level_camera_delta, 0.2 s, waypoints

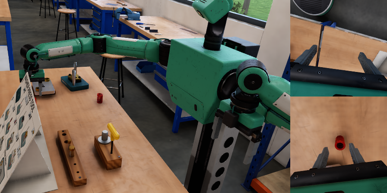R -485 635 1225, 0 100 0, -92 0 -39, 54. L 285 420 617, 0 100 0, 51 0 -86, 110. Base. Camera 1592, 5 43 90, 99 -11 0

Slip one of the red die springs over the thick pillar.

R498505500 B500500500
